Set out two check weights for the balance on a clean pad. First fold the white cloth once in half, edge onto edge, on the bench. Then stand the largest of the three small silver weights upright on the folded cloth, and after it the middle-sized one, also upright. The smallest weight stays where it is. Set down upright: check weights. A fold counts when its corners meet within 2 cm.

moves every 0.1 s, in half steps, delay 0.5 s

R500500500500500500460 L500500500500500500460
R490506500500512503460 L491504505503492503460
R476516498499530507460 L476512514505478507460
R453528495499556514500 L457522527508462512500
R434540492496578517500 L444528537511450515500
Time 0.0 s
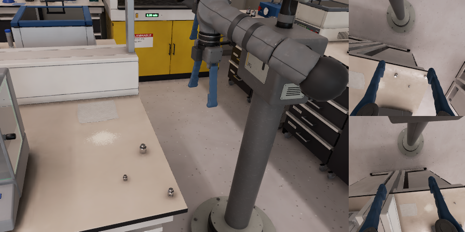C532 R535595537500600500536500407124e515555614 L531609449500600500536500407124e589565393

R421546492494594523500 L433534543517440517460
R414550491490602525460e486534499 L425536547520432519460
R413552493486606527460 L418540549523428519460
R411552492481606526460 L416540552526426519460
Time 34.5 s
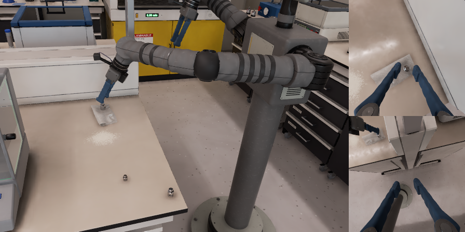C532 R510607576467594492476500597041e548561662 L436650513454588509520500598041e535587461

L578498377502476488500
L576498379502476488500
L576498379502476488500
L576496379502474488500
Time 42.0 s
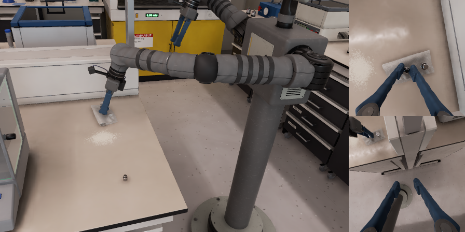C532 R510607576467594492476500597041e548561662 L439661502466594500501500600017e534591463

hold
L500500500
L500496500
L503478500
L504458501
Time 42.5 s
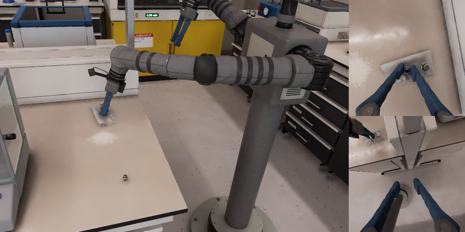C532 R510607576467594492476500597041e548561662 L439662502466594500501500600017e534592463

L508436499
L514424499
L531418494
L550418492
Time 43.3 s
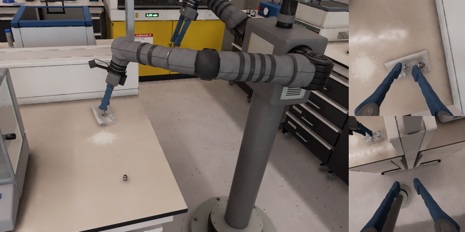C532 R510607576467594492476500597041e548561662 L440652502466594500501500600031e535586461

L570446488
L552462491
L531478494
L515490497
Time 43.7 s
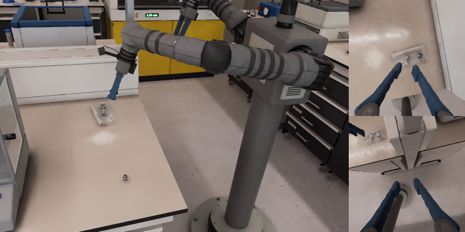C532 R510607576467594492476500597041e548561662 L451639500465594500501500600031e538576450

hold
hold
hold
hold
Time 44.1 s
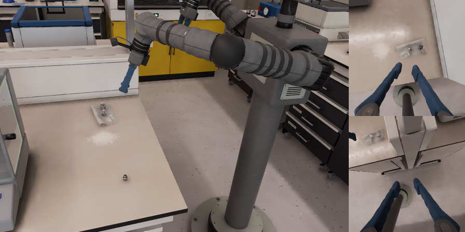C532 R510607576467594492476500597041e548561662 L463630498465594500501500600031e544567439

hold
hold
hold
hold
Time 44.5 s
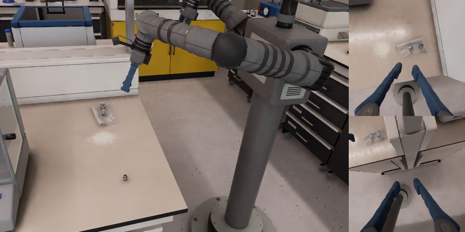C532 R510607576467594492476500597041e548561662 L463630498466594500501500600031e544566439

hold
hold
hold
hold
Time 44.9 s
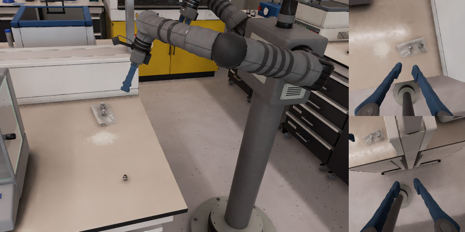C532 R510607576467594492476500597041e548561662 L463630498466594500501500600031e544566439

hold
hold
hold
hold
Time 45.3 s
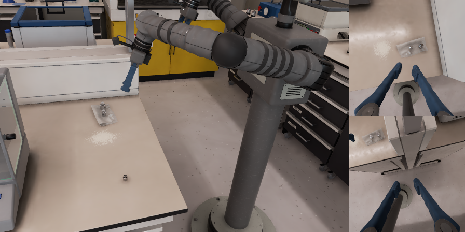C532 R510607576467594492476500597041e548561662 L463630498466594500501500600031e544566439

done
